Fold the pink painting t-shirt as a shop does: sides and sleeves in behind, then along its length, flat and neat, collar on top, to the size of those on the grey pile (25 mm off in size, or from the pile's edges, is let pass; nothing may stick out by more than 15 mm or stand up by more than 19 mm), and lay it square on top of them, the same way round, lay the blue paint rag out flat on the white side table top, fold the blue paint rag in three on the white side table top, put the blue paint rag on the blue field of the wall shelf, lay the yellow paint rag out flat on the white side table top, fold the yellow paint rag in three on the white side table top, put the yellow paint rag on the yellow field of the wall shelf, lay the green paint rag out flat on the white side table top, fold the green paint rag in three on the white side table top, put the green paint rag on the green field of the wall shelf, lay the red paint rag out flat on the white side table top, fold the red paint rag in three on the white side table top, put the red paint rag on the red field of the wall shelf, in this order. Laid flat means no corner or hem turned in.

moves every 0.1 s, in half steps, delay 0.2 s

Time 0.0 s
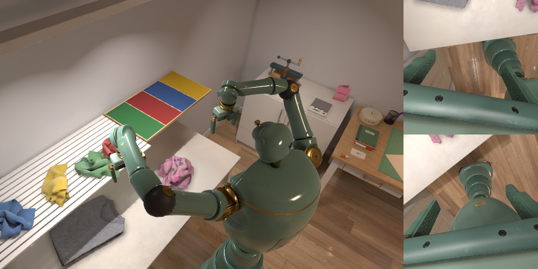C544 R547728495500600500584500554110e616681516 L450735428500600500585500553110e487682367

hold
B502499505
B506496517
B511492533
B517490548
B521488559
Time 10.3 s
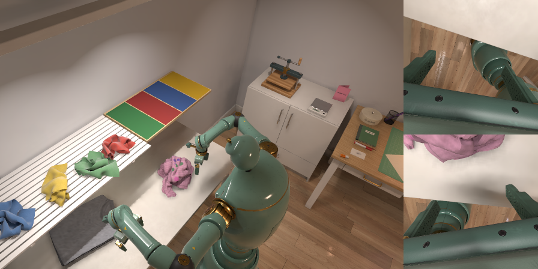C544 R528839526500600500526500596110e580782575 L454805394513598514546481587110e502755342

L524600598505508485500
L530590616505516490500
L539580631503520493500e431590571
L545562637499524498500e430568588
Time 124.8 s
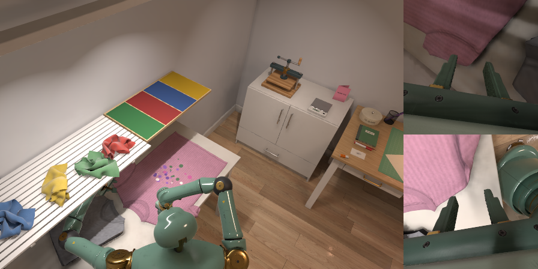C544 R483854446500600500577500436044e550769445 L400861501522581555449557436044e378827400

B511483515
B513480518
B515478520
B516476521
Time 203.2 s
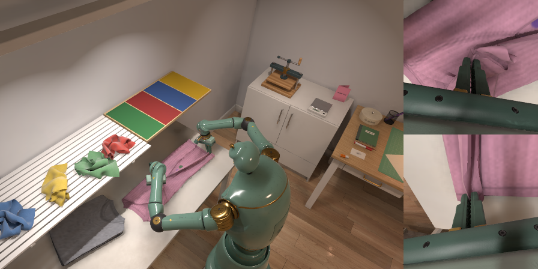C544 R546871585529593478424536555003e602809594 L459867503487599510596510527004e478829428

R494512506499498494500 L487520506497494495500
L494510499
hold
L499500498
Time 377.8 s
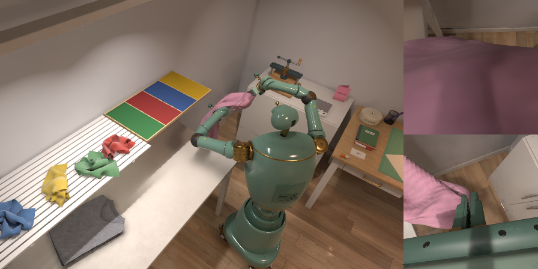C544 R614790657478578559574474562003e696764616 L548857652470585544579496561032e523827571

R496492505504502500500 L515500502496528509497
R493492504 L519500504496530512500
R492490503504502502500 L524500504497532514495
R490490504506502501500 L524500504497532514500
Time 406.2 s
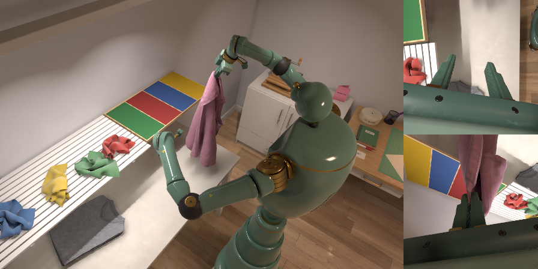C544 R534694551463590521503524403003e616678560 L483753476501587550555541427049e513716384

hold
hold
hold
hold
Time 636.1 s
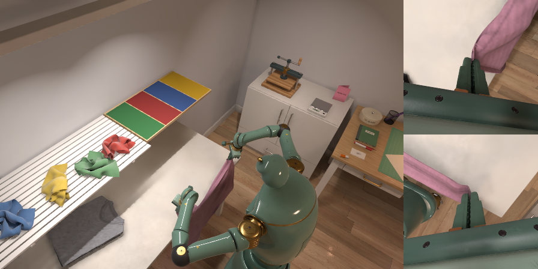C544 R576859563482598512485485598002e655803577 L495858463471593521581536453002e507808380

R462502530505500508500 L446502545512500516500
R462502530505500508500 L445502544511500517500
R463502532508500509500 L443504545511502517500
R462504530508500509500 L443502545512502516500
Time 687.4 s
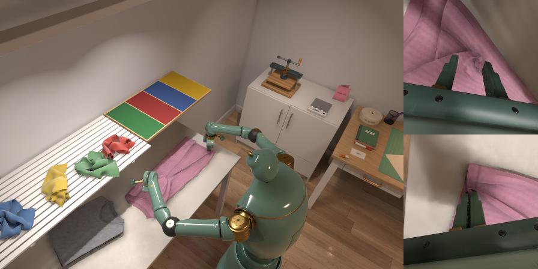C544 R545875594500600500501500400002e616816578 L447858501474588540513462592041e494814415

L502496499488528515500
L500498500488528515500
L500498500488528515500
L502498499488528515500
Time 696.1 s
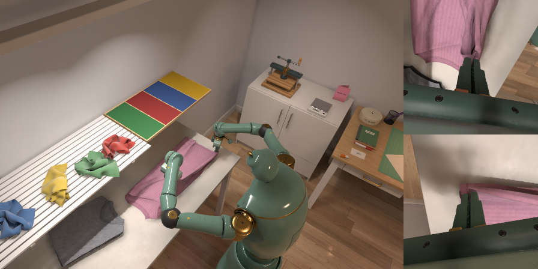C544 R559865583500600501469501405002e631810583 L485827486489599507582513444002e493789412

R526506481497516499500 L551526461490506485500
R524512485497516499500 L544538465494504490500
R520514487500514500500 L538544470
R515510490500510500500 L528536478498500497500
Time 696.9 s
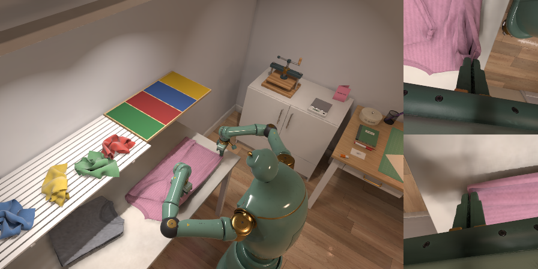C544 R567868578500600500451500413002e639810584 L502839474500600500581500441002e493793402

hold
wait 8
R496498500500498500500 L492498505
R492498503500494500500 L482496513501500502500
R486498508500492500500 L470498523502498503500
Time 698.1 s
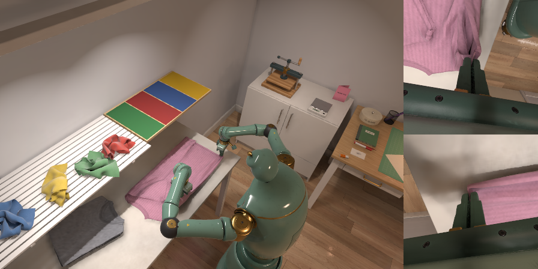C544 R566868578500600500452500412002e639810584 L501839474500600500581500441002e493793403

R484496512500488500500 L461498532502498503500
R482496513500486500500 L457500534503498505500
R482496513501486502500 L456502532504498507500
R482498513501488502500 L456504532505498508500
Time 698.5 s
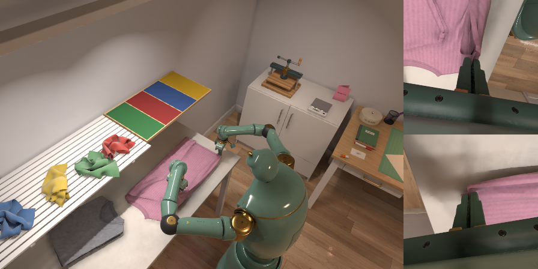C544 R563868580501600500459500409002e636811583 L494838480498600501581502442002e493793407

R482498513500486500500 L457508534507496507500
R484500512500486500500 L456510532508496509500
R484500512500486500500 L454512531506496510500
R484502512501486502500 L456516532508496509500
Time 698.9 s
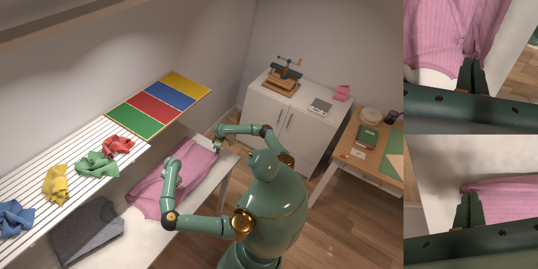C544 R559868583500600500469500405002e632811583 L484840487493600504583508444002e492795412

R484504512501488502500 L456522532509498511500
R484504512500488500500 L455524530509498511500
R484504512500488500500 L457524529509496511500
R484506512501488502500 L460528530509496511500
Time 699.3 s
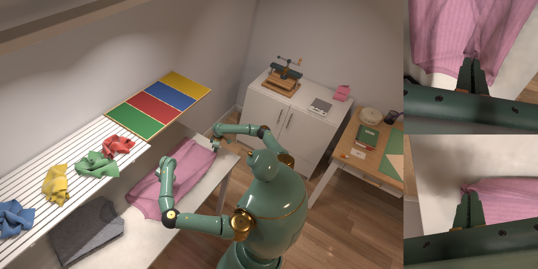C544 R555869586500600500478500402002e629813582 L474844494486599509583517447002e493800417

R486506511503488501500 L464530529509498511500
R487504510502490499500 L466530528508496509500
R486506508500490500500 L466532526508496509500
R486508508500490500500 L464534525508496509500
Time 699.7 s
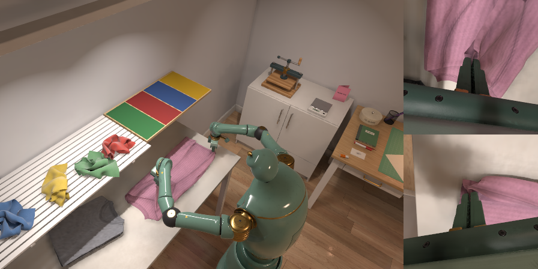C544 R552870589500600500487500401002e625814581 L466851500479597515583525450002e493805422

R489506509500490500500 L466536526508496509500
R491504508501492502500 L472528520507498507500
R494502506501496502500 L481516512504500507500
R497500502 L493506504
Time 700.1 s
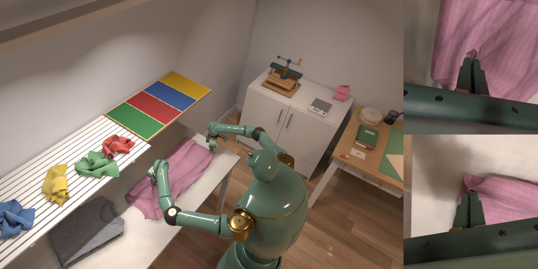C544 R549872591500600500495500400002e621815580 L457859506473595519583532454002e495811427

L498502501
R500500500500498500500
hold
R502498499
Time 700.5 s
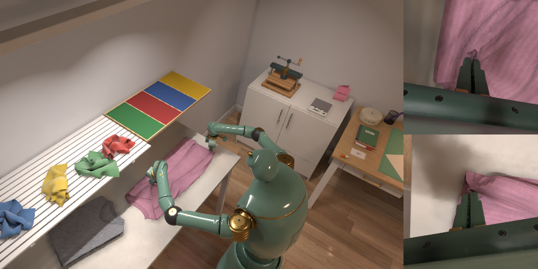C544 R548872591500600500495500400002e620816579 L456860507472594519582534454002e495812428

hold
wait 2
R499500503 L498504501503498501500
R498500504500498500500 L497508502
R495502508500496500500 L493516504504498502500
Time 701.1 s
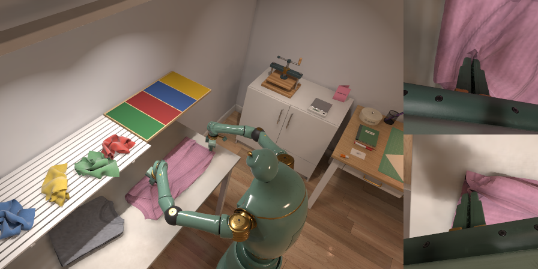C544 R548872591500600500496500400002e620816579 L456860507472594520582534454002e495812428

R495502510500496500500 L490522506504496502500
R494504509500496500500 L489526509504498502500
R494504509500496500500 L489526509504498502500
R491506508501494502500 L488524507502498503500
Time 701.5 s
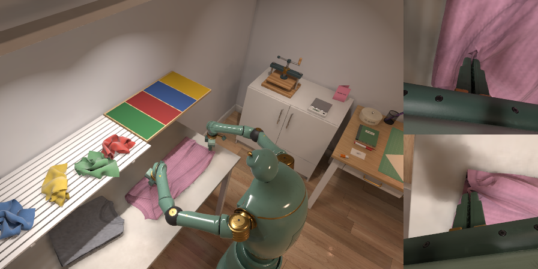C544 R547873593500600500498500400002e619816579 L454865508471593521583536457002e496814428

R492506510503494501500 L488522507502500503500
R495504508 L492518505502500503500
R496502505500498500500 L494512501
hold
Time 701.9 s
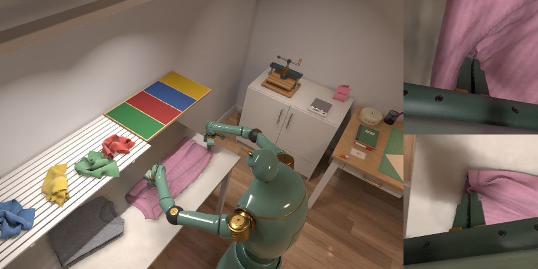C544 R545874595500600500502500400002e616817577 L451871510469592523582538458002e497818431

L500500500
hold
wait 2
R500498500500500500520 L500498500500500500525
R500496500
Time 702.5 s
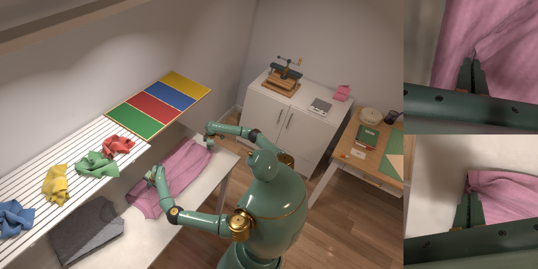C544 R545875596500600500502500400002e615817577 L451872510468592523582539458002e497818431

L502496499
R500494500 L502494499
R500486500 L502486496
R499476498500500500514 L505474492500502500515
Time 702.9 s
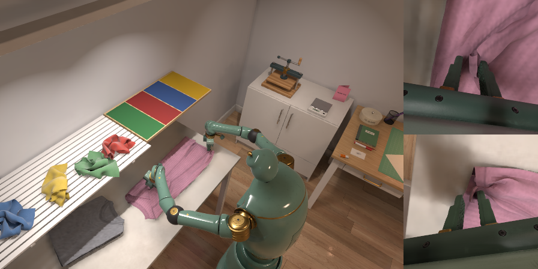C544 R545874596500600500502500400022e615817577 L451871510468592523582538458027e497818432

R502462499500502504500 L507462481
R503452498501504506508e519474512 L508452471502504499512
R506452499502510511500 L509450461504508500500
R507456500503514517508 L507452455506510499510
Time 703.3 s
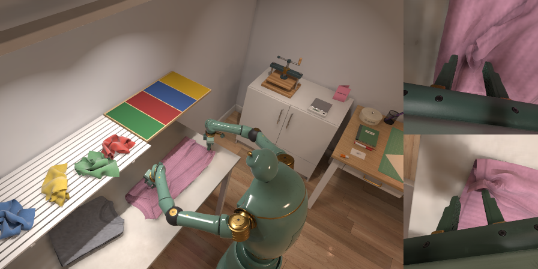C544 R545868596498600500501500400044e617813579 L452865507469592523582539457054e495815426

R507460500503514520500 L507456451505512497500
R507464503500514519505 L506460449503512498509
R505466504497514518500 L501464445503514498500
R505470504496512519503 L500468443505516497504
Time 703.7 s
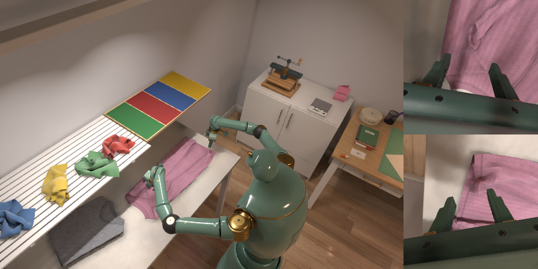C544 R546860596488599503493502400052e624811581 L453856499471591529579540453064e493813416

R505476504496508517500 L499476453503512498500
R504484502497506511500 L499482468502508499500
R501492502 L499490484
hold
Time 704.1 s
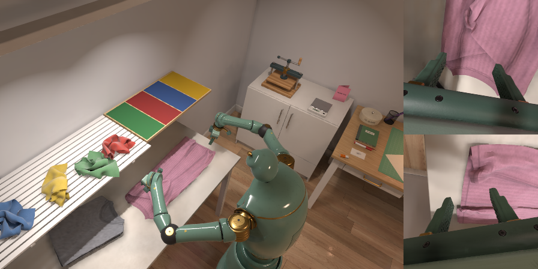C544 R547853597474596503483498401060e633810583 L453849487475591534574541447077e493811401

hold
hold
R502502499500500500503 L500502504498506501497
R501504497501500497493 L500504512495512503490
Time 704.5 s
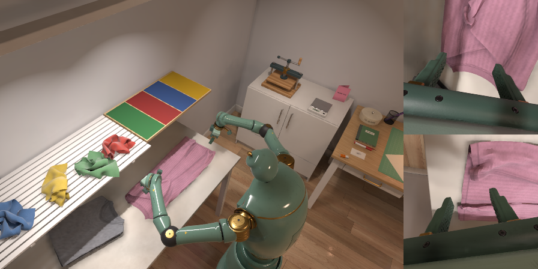C544 R547852597473596502483497402060e633810583 L453848486476591535574540446077e493810401

R502508496501498494500 L500508519490518506500
R501510494501498494490 L500512523486524508493
R501510494499498494500 L503514527485526510500
R501510494499498494495 L501514528485526510493
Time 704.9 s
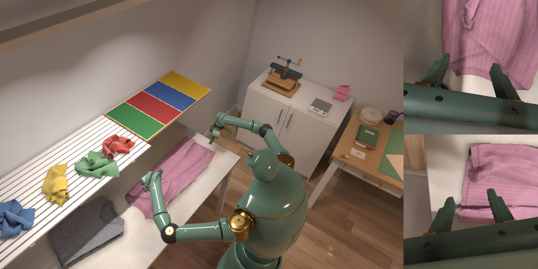C544 R547854597475597503483498401048e632810583 L453850489477592532566539436060e493811404

R501510494500498493500 L499512529485526510500
R502510492500498493495 L501510528485526510494
R500508493500498493500 L503512527486526508500
R501510494500498493495 L501512525486526508493
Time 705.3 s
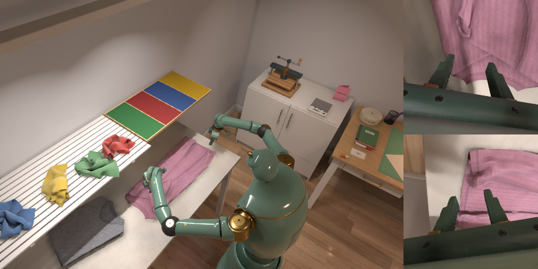C544 R547857595481598502485499401038e629811582 L453854496476594525546534418047e493811416

R501510494500498493500 L499512524485526510500
R501510494500498493495 L497512525486526511493
R501510494500498493500 L499514524486528511500
R501512494500498493493 L498516523485528510493
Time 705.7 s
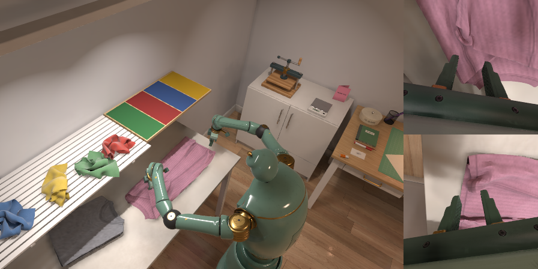C544 R547859594486599501486500401028e626811582 L452857502474595520526526407033e494812425

R500516493500498493500 L499518522485528507500
R500520493500498493493 L500520519486526504493
R501520494499496491500 L501522516488528503500
R500522496499496491494 L500524514488528503493
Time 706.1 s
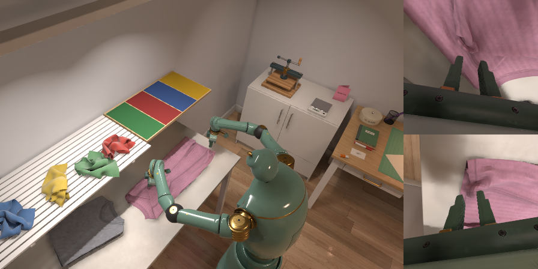C544 R547863593492600501488500401014e623812581 L452861507473595514505516401019e497813433

R500526496499498491500 L498526513488528503500
R499530498499498491500 L497528511488526503500
R497534502 L495532510491518501500
R495536503 L494536509496508500500
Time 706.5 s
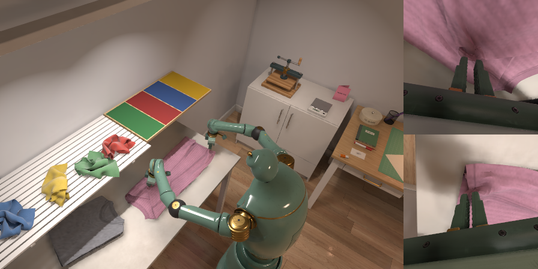C544 R547868592498600500490500401006e620813580 L452866510474596511486508401012e499814439

R495532503 L495530508
R495522503 L498520504
R498512501 L498510501
hold
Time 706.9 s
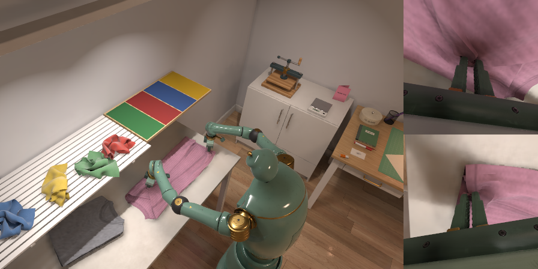C544 R545876593500600500490500400006e617818578 L450874512475596509480504402012e502817445

hold
hold
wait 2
R500486500500500500503 L502488496
R502474499500500500509 L504474495501500502503
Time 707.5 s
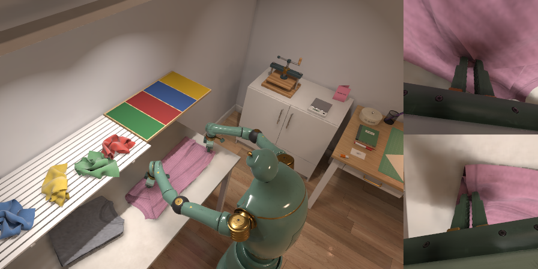C544 R545877593499600500490500400006e617818578 L450874512475596509480504402012e503817445

R503456493 L507462493500498504500e485480476
R504446491500498504524 L514454489500496507520
R504442488501498513500e534472517 L516452488501492513500
R506448482501498521510 L516456488502488522509
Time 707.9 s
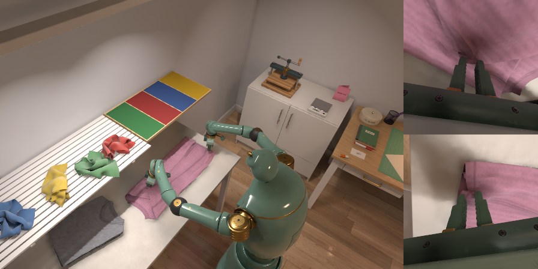C544 R545870593499600500491500400030e617815578 L451868511472596510481504402030e501815442

R506458482501498521500 L515466490501488521500
R504472488501498516500 L514478492501492513500
R503486493 L507490496503496508500
hold
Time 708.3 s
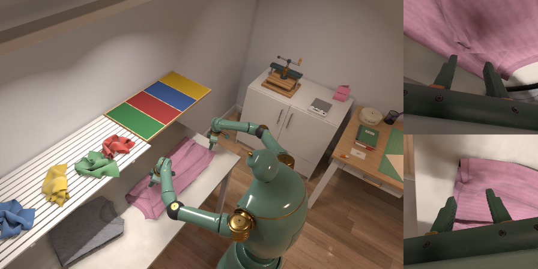C544 R546859589484599502492501400049e628811582 L455860509458590508488504401044e497812434

hold
hold
hold
L502498499
R496500490499500503500 L504498502
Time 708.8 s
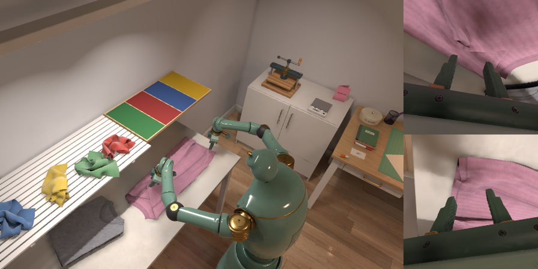C544 R546859589483599501492500400049e628811582 L455859508457590509489504401044e496812433

R492500476500502504500 L506498510498500501500
R489498455501502509504 L513498520498502504505
R484500432502504511500 L519500531499504506500
R481500420501506513500 L522500536500504507500
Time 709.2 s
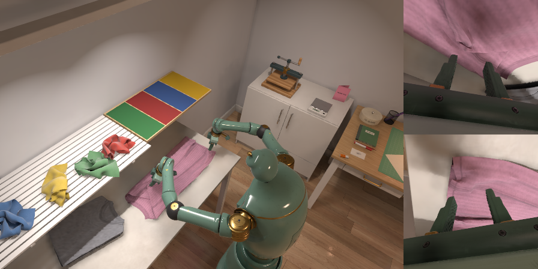C544 R545859585481598502492500400051e628811582 L456859510456589508488503401046e497812434

R477502413502504515500 L523502537500504507500
R476504416502504515500 L525502536500504507500
R474504417502506515500 L527502535500504507500
R475502414501506516500 L527500535500504507505
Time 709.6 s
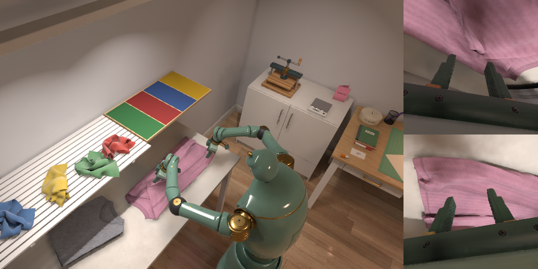C544 R540860566470595505488501401053e627814582 L461860519451587509485502401049e500812442

R477500413501504516500 L527500535500504507500
R478500412501504513500 L527498535500504507500
R479502414501504513500 L526498534500504507500
R477502413502504515504 L526500534501504506500
